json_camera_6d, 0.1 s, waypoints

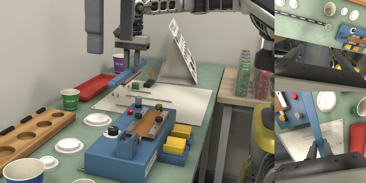R -20 -79 1115, -4 94 32, -95 -14 29, 21. L -37 -80 477, -4 95 32, 31 -29 90, 110. Base. Camera 1261, 4 -95 -32
{"right": {"position": [-0.020, -0.079, 1.115], "rotation": [-0.316, 0.295, -0.902, -0.948, -0.141, 0.286], "gripper": 0.021}, "left": {"position": [-0.037, -0.080, 0.477], "rotation": [-0.950, -0.135, 0.281, 0.309, -0.293, 0.905], "gripper": 0.110}, "base": [0.000, 0.000, 0.000]}

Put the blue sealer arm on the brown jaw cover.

{"right": {"position": [-0.004, -0.059, 1.057], "rotation": [-0.305, 0.292, -0.906, -0.951, -0.133, 0.278], "gripper": 0.000}, "left": {"position": [-0.037, -0.079, 0.477], "rotation": [-0.950, -0.136, 0.281, 0.309, -0.294, 0.905], "gripper": 0.110}, "base": [-0.001, 0.000, 0.000]}
